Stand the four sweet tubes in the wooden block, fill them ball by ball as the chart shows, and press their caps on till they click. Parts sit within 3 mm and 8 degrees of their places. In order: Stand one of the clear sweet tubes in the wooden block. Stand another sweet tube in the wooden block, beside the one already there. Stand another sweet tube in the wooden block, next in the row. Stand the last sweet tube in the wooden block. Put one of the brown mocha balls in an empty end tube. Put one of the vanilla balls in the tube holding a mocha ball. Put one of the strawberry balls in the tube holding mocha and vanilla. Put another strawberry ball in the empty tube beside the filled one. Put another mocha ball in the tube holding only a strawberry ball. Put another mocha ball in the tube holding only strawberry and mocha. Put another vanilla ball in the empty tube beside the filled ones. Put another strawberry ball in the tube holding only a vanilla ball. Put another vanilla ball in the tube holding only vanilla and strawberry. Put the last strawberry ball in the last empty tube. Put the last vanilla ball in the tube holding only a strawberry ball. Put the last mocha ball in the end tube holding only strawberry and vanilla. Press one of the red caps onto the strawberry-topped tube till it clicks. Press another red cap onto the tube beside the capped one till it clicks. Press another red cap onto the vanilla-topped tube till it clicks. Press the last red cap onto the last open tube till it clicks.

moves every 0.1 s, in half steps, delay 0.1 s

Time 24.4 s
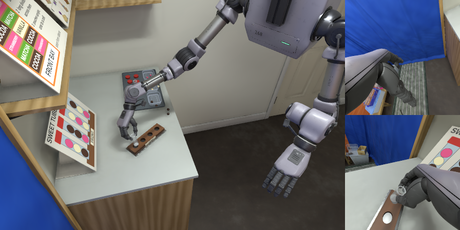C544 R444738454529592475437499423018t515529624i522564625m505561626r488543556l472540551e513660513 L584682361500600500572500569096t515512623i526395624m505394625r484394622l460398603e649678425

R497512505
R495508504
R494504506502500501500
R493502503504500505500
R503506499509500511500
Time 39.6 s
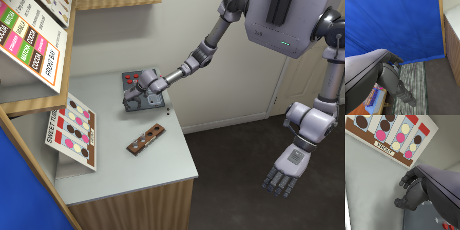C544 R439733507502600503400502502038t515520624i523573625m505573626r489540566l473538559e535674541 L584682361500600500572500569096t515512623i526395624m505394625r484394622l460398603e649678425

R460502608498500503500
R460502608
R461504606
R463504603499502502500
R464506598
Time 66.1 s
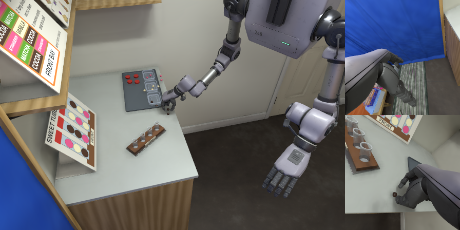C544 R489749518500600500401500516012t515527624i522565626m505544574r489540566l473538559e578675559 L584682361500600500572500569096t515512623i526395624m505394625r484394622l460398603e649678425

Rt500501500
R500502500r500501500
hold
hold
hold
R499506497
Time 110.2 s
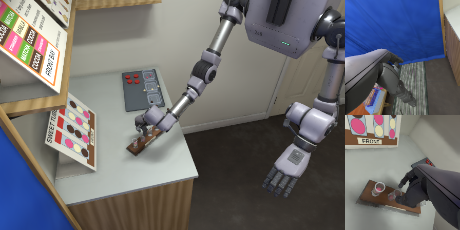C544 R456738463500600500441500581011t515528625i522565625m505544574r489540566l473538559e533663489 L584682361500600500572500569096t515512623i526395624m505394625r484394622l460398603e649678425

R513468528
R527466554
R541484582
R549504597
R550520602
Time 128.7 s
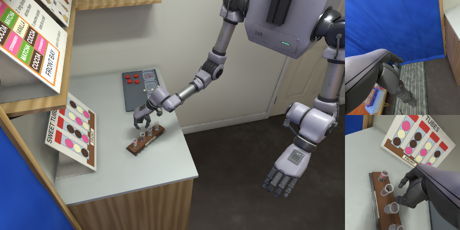C544 R456736473501600500400501492012t515527625i522565626m505543574r489540566l473538559e548678518 L584682361500600500572500569096t515512623i526395624m505394625r484394622l460398603e649678425

R504506610501510498500
R504508613499510497500
R505508616501512496500
R502508616501514496500
R503508612501512496500
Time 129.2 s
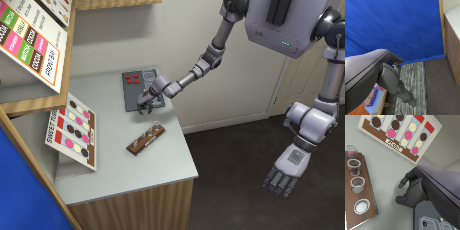C544 R458738502503600500400503502012t515527625i522565626m505543574r489540566l473538559e549678543 L584682361500600500572500569096t515512623i526395624m505394625r484394622l460398603e649678425

R503508612499512497500
R503510615499512497500
R503510615501514496500
R504508613501514496500
R503508612499512497500
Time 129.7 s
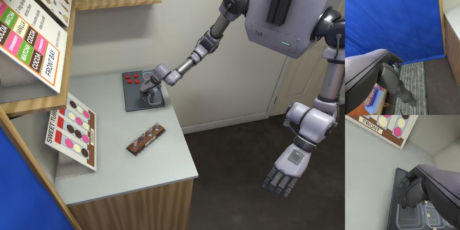C544 R459740532507600499401507514012t515527625i522565626m505543574r489540566l473538559e548669569 L584682361500600500572500569096t515512623i526395624m505394625r484394622l460398603e649678425

R504508613499512497500
R503508615499512497500
R504510613499512497500
R504512610499510497500
R503514598501508498500
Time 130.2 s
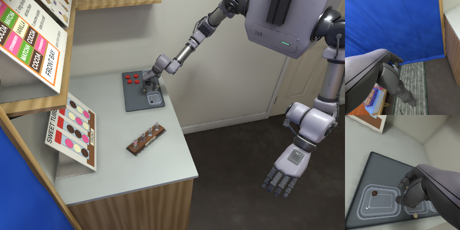C544 R460742562509600497403509524012t515527625i522565626m505543574r489540566l473538559e545654588 L584682361500600500572500569096t515512623i526395624m505394625r484394622l460398603e649678425

R502516578501506498500
R503518557
R501516534500502500500
R502512516
R501508503
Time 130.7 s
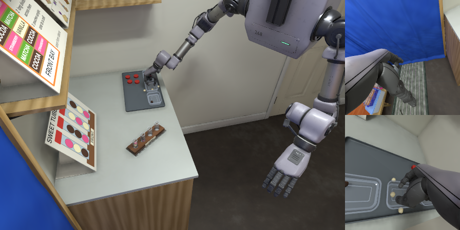C544 R461746578510599497404510528012t515527625i522565626m505543574r489540566l473538559e544648593 L584682361500600500572500569096t515512623i526395624m505394625r484394622l460398603e649678425

hold
hold
hold
R500492500500496500500
R500486500500492500500
R500486500500482500500
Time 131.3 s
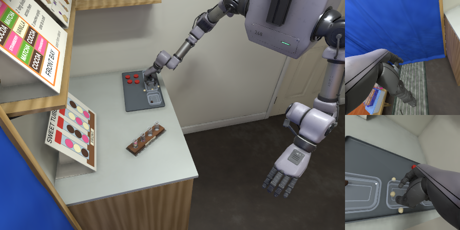C544 R461746578510599497404510526012t515527625i522565626m505543574r489540566l473538559e544649593 L584682361500600500572500569096t515512623i526395624m505394625r484394622l460398603e649678425

R501494496500472500500
R502500494500468500500
R502506494500472500500
R502510494500482500500
R502512494
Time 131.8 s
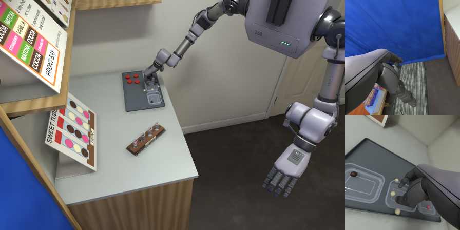C544 R461746577510599500401510503012t515527625i522565626m505543574r489540566l473538559e543645595 L584682361500600500572500569096t515512623i526395624m505394625r484394622l460398603e649678425

R501508496
R501504498
R500502500
hold
hold
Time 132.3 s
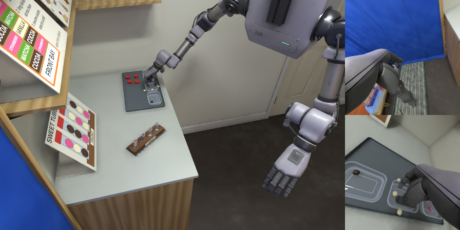C544 R461747576510599500401510502012t515527625i522565626m505543574r489540566l473538559e544647594 L584682361500600500572500569096t515512623i526395624m505394625r484394622l460398603e649678425

hold
R498506499
R499516497
R501526498
R501530498
R501524498
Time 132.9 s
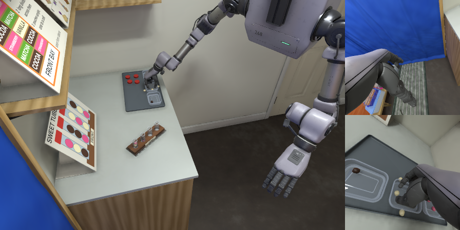C544 R461751576510599500401510502012t515527625i522565626m505543574r489540566l473538559e544651591 L584682361500600500572500569096t515512623i526395624m505394625r484394622l460398603e649678425

R498516499
R499508502
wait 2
Rt500503500i500498500
Rt500506500i499495500
Ri499495500
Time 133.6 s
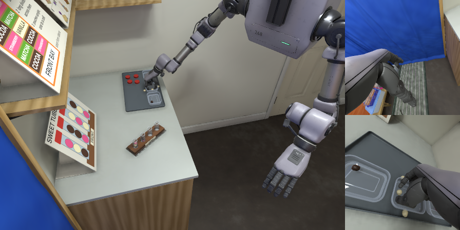C544 R461754576510599500401510502011t515528625i522565626m505543574r489540566l473538559e545654588 L584682361500600500572500569096t515512623i526395624m505394625r484394622l460398603e649678425

Rt500505500i499494500
Rt500505500i499494500
Rt501502499i500497499
Rt501506498i499494498m500500498r500500498l500500499
Rm500500497r500500497l500500497
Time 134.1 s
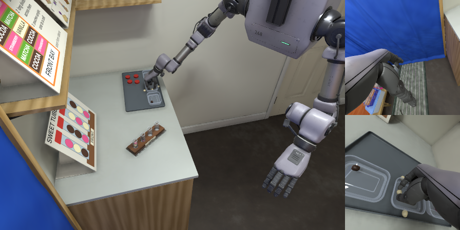C544 R461754576510599500401510502003t514533625i521559626m505543574r489540566l473538559e545654588 L584682361500600500572500569096t515512623i526395624m505394625r484394622l460398603e649678425

Rt501508498i500493498m500500497
R500502500m500500497r500500497
Rm500500497r500500497l500500498
R500494500m500500497
R500484500
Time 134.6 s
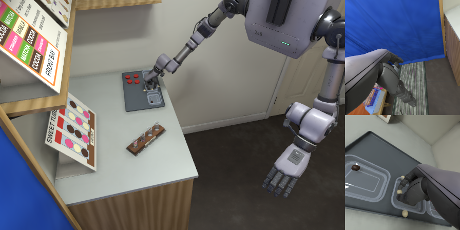C544 R461754576510599500401510502002t514534624i521559626m505543570r489540562l473538556e545655588 L584682361500600500572500569096t515512623i526395624m505394625r484394622l460398603e649678425

R500474500m500501498r500501498l500501499
R500470500
R500476500
R500482500
hold
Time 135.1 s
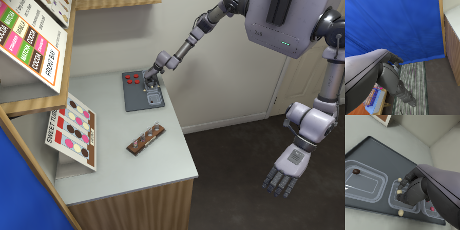C544 R461748576510599500401510502002t514534624i521559626m505544567r488541559l473539554e544649593 L584682361500600500572500569096t515512623i526395624m505394625r484394622l460398603e649678425

hold
R501500498
hold
R501498498
R501490491
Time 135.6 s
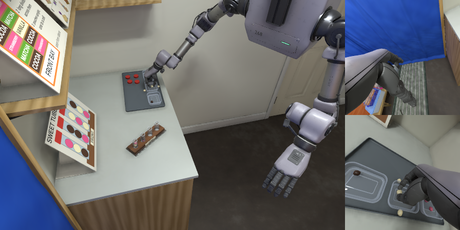C544 R461747576510599500401510502002t514534624i521559626m505544567r488541559l473539554e544648594 L584682361500600500572500569096t515512623i526395624m505394625r484394622l460398603e649678425

R500482478
R500478452
R503478426
R504480402499500502500
R505482391501500503500
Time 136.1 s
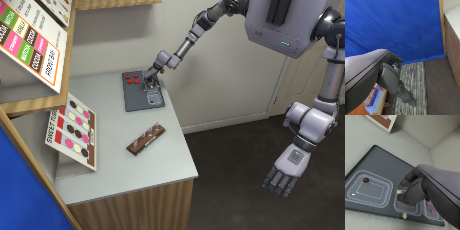C544 R462743566510599500401510502002t514534624i521559626m505544567r488541559l473539554e544647594 L584682361500600500572500569096t515512623i526395624m505394625r484394622l460398603e649678425

R504484388501500503500
R505484383499500504500
R505486383
R506488382501500503500
R504486388499500504500
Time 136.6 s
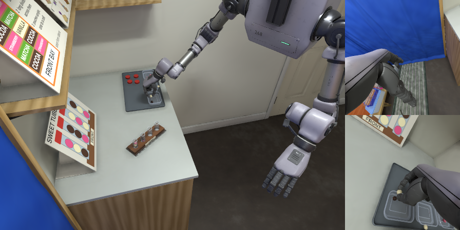C544 R463739537507600500400507503002t514534624i521559626m505544567r488541559l473539554e549663580 L584682361500600500572500569096t515512623i526395624m505394625r484394622l460398603e649678425

R507486385499500504500
R505486386501500503500
R505486383501500503500
R504486385499500504500
R505488386499500504500
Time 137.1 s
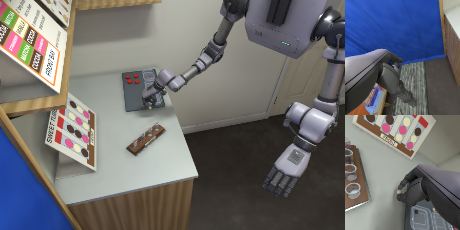C544 R463735507504600500400504503002t514534624i521559626m505544567r488541559l473539554e554677552 L584682361500600500572500569096t515512623i526395624m505394625r484394622l460398603e649678425

R504494388
R504500395501500503500
R504510414t503506498l500501499
R504520433
R502524461499500502500
